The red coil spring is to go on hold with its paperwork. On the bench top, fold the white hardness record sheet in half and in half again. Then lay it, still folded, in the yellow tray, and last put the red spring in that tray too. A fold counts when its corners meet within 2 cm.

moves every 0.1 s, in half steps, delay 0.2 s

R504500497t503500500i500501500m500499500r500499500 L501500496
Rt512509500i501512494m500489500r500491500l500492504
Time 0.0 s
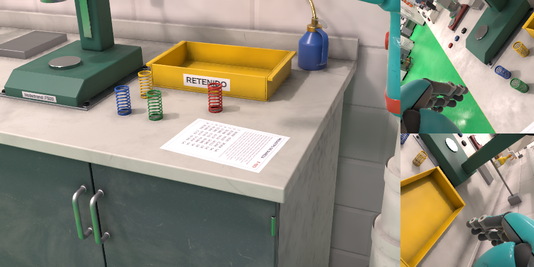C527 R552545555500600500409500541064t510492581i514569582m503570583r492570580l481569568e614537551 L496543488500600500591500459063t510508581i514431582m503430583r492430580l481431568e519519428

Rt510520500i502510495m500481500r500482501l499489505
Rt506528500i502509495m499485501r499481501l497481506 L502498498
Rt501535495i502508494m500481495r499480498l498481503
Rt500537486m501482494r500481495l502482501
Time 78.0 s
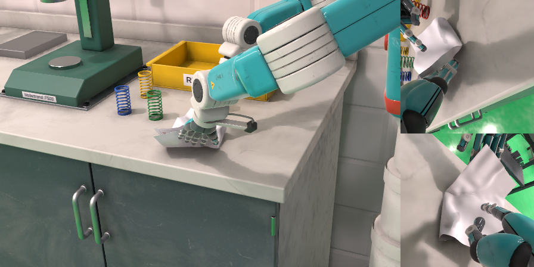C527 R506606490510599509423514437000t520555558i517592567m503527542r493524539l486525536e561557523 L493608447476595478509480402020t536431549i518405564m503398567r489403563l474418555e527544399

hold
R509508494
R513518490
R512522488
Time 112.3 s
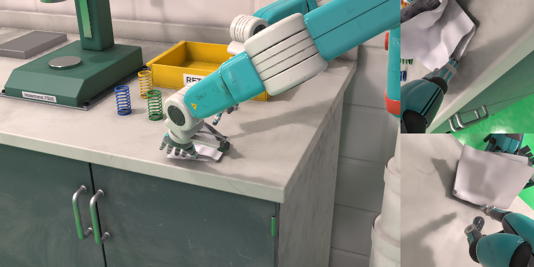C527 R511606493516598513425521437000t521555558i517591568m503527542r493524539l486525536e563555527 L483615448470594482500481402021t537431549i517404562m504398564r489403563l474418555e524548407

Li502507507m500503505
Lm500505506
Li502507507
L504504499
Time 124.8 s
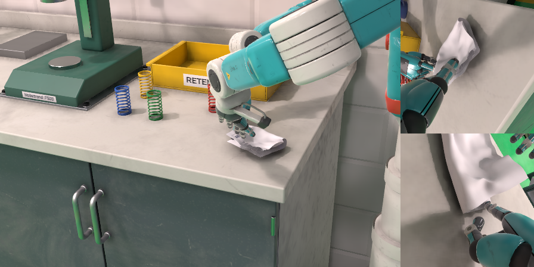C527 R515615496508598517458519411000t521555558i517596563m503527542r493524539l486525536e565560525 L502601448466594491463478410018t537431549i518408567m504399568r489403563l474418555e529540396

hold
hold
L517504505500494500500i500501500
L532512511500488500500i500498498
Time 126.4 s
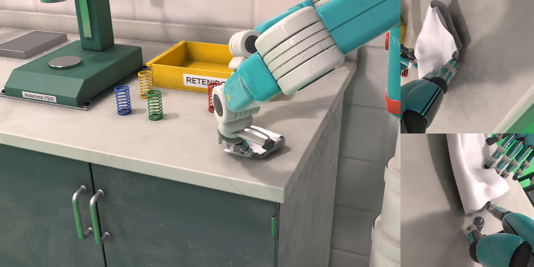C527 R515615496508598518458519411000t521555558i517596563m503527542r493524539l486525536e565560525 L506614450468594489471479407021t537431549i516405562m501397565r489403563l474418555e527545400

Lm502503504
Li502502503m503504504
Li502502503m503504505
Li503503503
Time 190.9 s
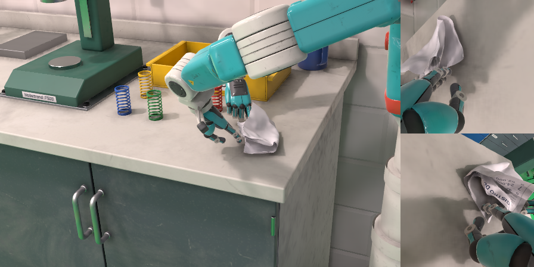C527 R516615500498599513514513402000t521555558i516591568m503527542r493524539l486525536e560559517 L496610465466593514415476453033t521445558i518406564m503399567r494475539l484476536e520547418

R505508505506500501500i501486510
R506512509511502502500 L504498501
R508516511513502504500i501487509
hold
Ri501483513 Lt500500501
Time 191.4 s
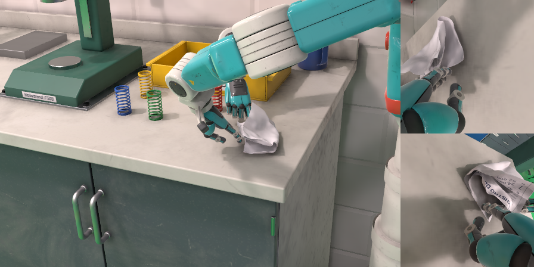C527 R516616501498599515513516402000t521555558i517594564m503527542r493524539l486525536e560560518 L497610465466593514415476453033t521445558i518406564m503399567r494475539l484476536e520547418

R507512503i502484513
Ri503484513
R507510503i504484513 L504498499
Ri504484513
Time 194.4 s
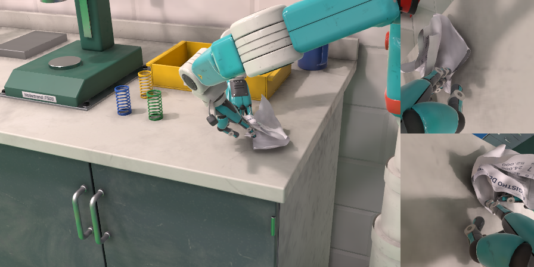C527 R516616502497599516513516402000t521555558i518596562m503527542r493524539l486525536e560560518 L503612473468593518410476464033t521445559i518405563m502399568r494475539l484476536e520549423

L497518496
Ri497484514 L497518496
L498514498
hold
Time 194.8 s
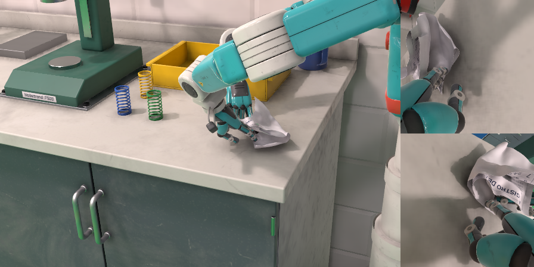C527 R516616502497599516513516402000t521555558i517596562m503527542r493524539l486525536e560560518 L503615473470593519409478464036t521445559i516403560m499395563r494475539l484476536e521551424

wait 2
Ri499484514
hold
Ri500484514 L502508498
R504504501 L502510500
R506496501
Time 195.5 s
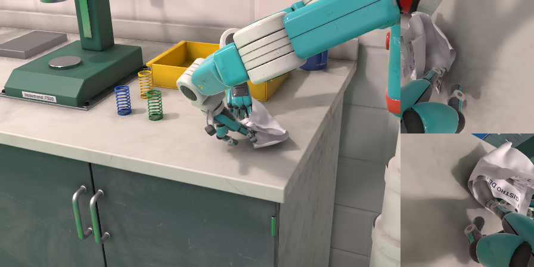C527 R516616502497599516513516402000t521555558i517596562m503527542r493524539l486525536e560560518 L503615473470593519409478464037t521445559i515402559m499395562r494475539l484476536e521552425

R509492503 L502508500i504506508
R512490502i499484513 Li506507510
R516492501i499484511 Li509508510
R522496498i500496504 Li511511512
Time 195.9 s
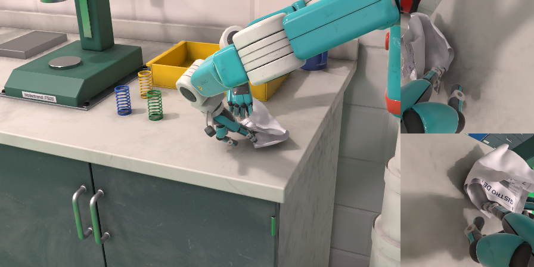C527 R517614501497598518513518402000t521555558i517588570m503527542r493524539l486525536e562560521 L503615473471594519409479464037t521445559i516401559m498395562r494475539l484476536e521552425

R522504498i501503497 Li512516515
R516512499i504509491 Li512516514
R514514500i506511488 Li512515513
R514512502i508509487
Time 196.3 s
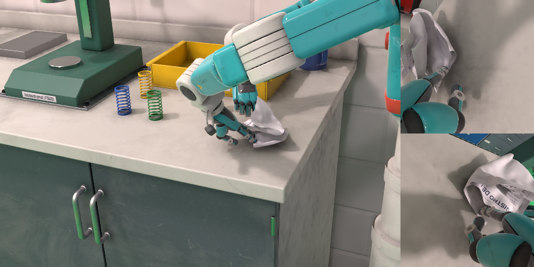C527 R520615501497598518512518402000t521555558i516592566m503527542r493524539l486525536e564561524 L503615473471594519409479464036t520445559i519403561m502395563r494475539l484476536e521552425

R516508501i506505492
R519502503i500498503 Li508514512
R519500503i496494509 Li507514512
R519500503i495494509 Li506514513
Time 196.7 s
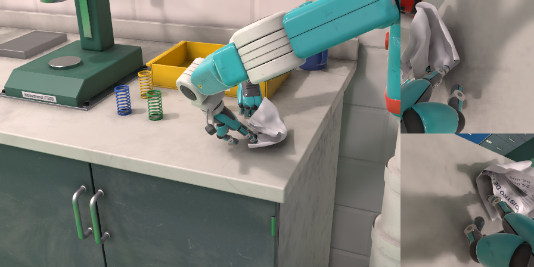C527 R523616502497598519513519403000t521555558i521599558m503527542r493524539l486525536e567562526 L503615473471594519409480463036t521445559i519403561m502396563r494475539l484476536e521552425

R521502505i498494508 Li504516514m501503504
R521502505i500494508 Li503516514m502503503
R519502505i503490511 Li503516514m503502503
R519502505i508486514 Li502516514m503504505
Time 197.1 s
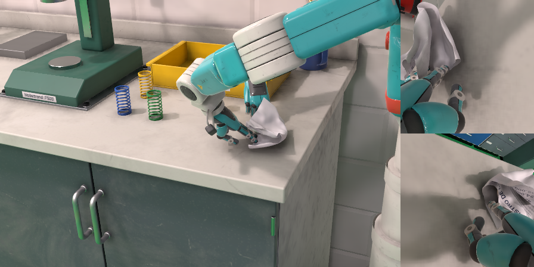C527 R526616503497598518512518402000t521555558i512598560m503527542r493524539l486525536e570562529 L503615473471594519409480464036t521445559i518403561m502395563r494475539l484476536e521552425

R517502505i512484515 Lm502505506
Ri512483514 Lm503506507
Ri512483514 Lm504508508
Ri512482514 Li504516514m505509509
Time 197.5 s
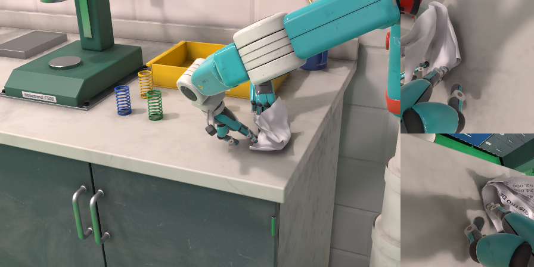C527 R528616503497598517512518402000t521555558i515595563m503527542r493524539l486525536e572562531 L503615473471594519409479464036t521445559i517403561m502396564r494475539l484476536e521552425

Li505516514m505511510
Ri511482513 Li506516514m506513512
Ri510482513
Ri509482513
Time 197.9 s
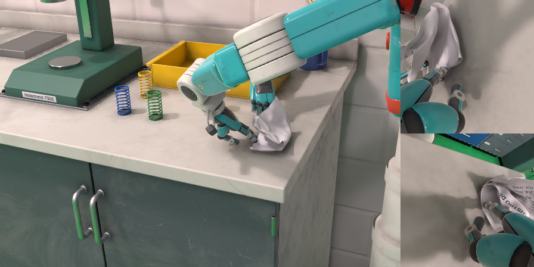C527 R528615503497599517511517402000t521555558i519595564m503527542r493524539l486525536e572562531 L503615473471594519409480464035t521445559i518403561m503398566r494475539l484476536e521552425

Ri508482513
Ri507482513 L497506496
L499498496
Ri506483513 L501488496
Ri503483513 L504478497
Ri496484512 L507478493i495492492m495493493l502499500
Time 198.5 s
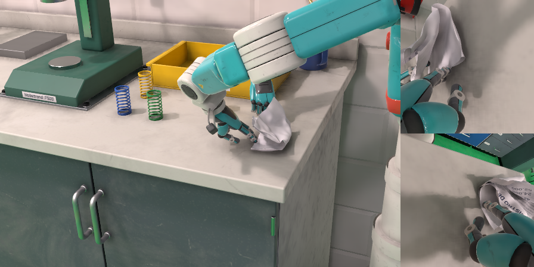C527 R528615503497599517512517402000t521555558i523593565m503527542r493524539l486525536e572562531 L504613473470594519409479464028t521445559i521410569m506403572r494475539l484476536e521551424

Ri491484512 L509484480i491485484m492488488e497480480
Ri486484512 L509492482t500500499i495489489m495491491
Ri485484511 Li500499499m500499499
Ri487485510 Li503502502m502502502
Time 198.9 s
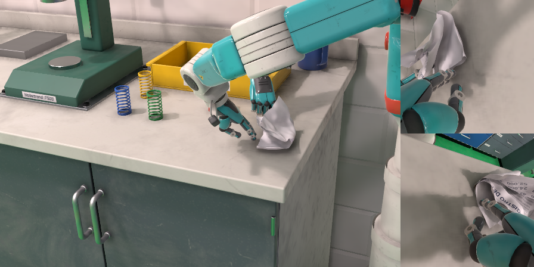C527 R529615503497599517513517402000t521555558i520593566m503527542r493524539l486525536e572562531 L505610470468593518410476464035t520445559i515403561m501397565r494475539l486475536e520547420

R502500500500500500500 Li502501501
Ri497487510 Lm501501501
Ri507490509
Ri513495506
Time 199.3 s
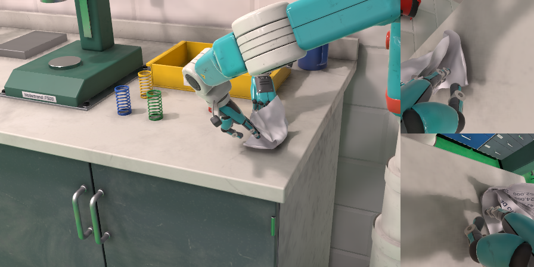C527 R529615503498599515513515402000t521555558i507588569m503527542r493524539l486525536e572562531 L505610470468593518410476464033t521445558i518405564m503399567r494475539l486475536e520547420

Ri514498502
R504504501i514500499 Lt500500501
R504504501i515500497 L506498499
R502508502506500501500i512504493 L517502495
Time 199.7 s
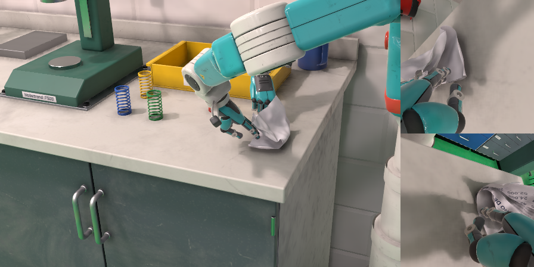C527 R529615503497599515513515402000t521555558i519590569m503527542r493524539l486525536e572562531 L505610470468593518410476464033t521445558i518405563m503399567r494475539l486475536e520547419

R500512500508500501500i503505493 L527506490
Ri490507492 L525510490
R502504500i486505494 L513514494
Ri485502498 L504516497
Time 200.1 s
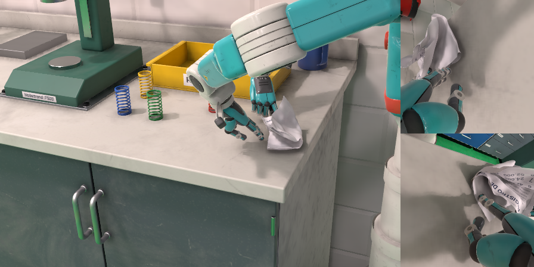C527 R528616503498598518513518402000t521555558i527596560m503527542r493524539l486525536e572562530 L508611469468593518410476464033t521445559i518405563m503399567r494475539l486475536e521547417

R502502500502500500500i492496505 L498514498
Ri499494508 L498514498
Ri502493509 L498516498i500501501m500502502
Ri504491511 L498512498i501504504m501504505
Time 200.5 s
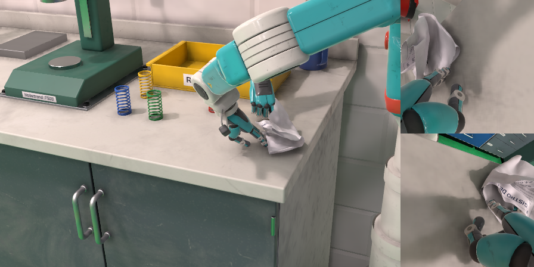C527 R528616503498598518513518403000t521555558i515598559m503527542r493524539l486525536e571562530 L508614468468593518410476464035t521445559i517404562m502397565r494475539l486475536e521549418

Ri506489512 Li502507508m503508509
Ri507487512 Li504511512m506512513
Ri507486513 Li505513513m507515515
Ri504484514 Li506514513m508517515
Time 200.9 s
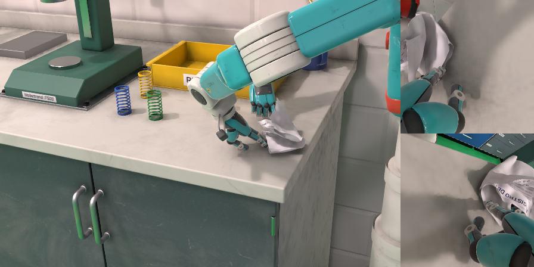C527 R528616503498598517513518402000t521555558i518597562m503527542r493524539l486525536e571562530 L508615468470593519409478464036t521445559i516403560m501396563r494475539l486475536e521550418

Ri501484514 Li506515513m508518515
Ri497484514 Li506515513m508518514
Ri493484513 Li505515512m507518514
Ri490484513 Li504515511m506518513
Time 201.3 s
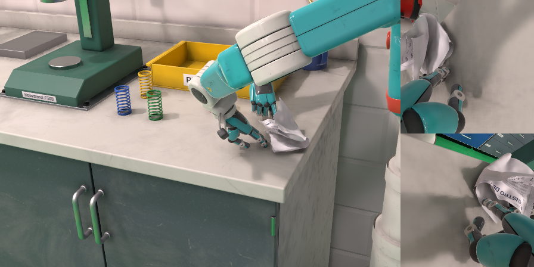C527 R529616503498599517513517402000t521555558i522595563m503527542r493524539l486525536e571562530 L508614469471594519409480464033t521445559i518405564m504399567r494475539l486475536e521550419

Ri488484513 L495506495495500509500i503511509m505517513
Ri489484512 L493498495i501510508m504516512
Ri492483512 L491488493i500507506m502513511
Ri497483513 L493478493i498503502m500508508
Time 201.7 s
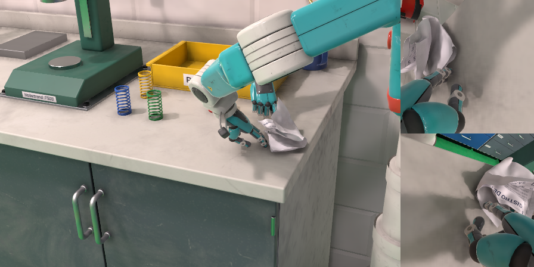C527 R529616503498599516513516402000t521555558i514594564m503527542r493524539l486525536e571562530 L508614469471594519409479464031t521445559i520408567m505401570r494475539l486475536e521549418

Ri504483513 L502476488i496494495m497500501
Ri509483513 L513480480t500500499i498492493m495491491
Ri512482513 L520488476m497491491
Ri512483512 L527496477m499493492
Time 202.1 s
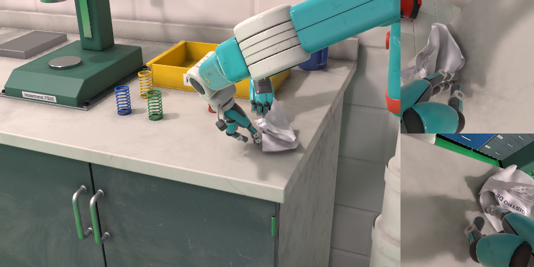C527 R528616503498599516513516402000t521555558i513593565m503527542r493524539l486525536e571562530 L508609466468593518410476464028t520445559i517408567m503406575r494475539l486475536e521546414

Ri511482512 L532500487i501499499m501495495
Ri508483512 L534502499e499494496
Ri503484511 L527508504
Ri497486511 L515512504
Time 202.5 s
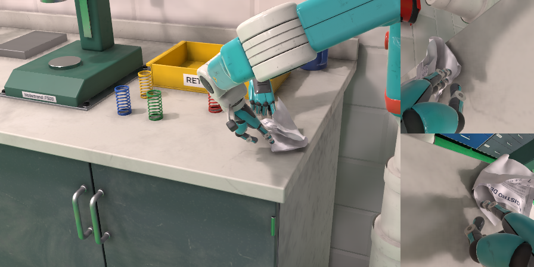C527 R528615503498599516513516402000t521555558i524592566m503527542r493524539l486525536e571562530 L514609463468593518410476464033t521445558i518405564m503399569r494475539l486475536e522545410

Ri490485512 L506514501
Ri485486511 L502514500
Ri485485511 L500514498
Ri486484511 L498516498t500500501
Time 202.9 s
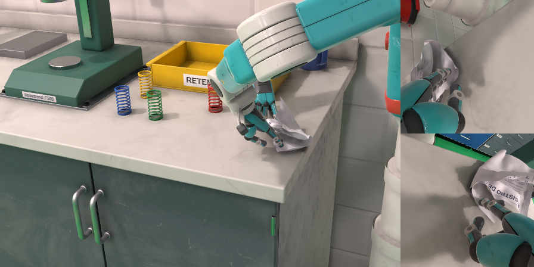C527 R529615503498599516513516402000t521555558i521593566m503527542r493524539l486525536e571562530 L515612463468593518410476464033t521445558i518405564m503399568r494475539l486475536e522546411

L495516497
L495516497
Ri497484512 L498514498
Ri502484512
